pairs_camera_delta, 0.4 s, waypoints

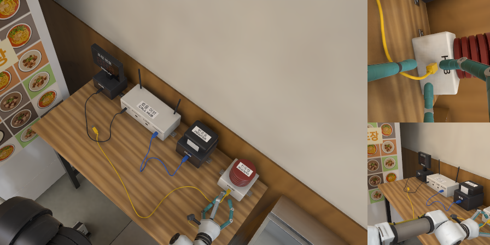R 162 303 1347, 43 -55 72, 77 -19 -61, 39, tips 0 -28 199, 22 13 199, -21 12 199. Base. Camera 1335, 10 -50 -86

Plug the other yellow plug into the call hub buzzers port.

position x=-23 y=-1 z=-38 rotation rx=+0.0 ry=-0.6 rz=-0.8 grip=-3 thumb thumb_x=+0 thumb_y=+3 thumb_z=+0 index index_x=+0 index_y=+0 index_z=+1 middle middle_x=+0 middle_y=+0 middle_z=+0 | base forward=+0 left=+0 turn_left=+0.0
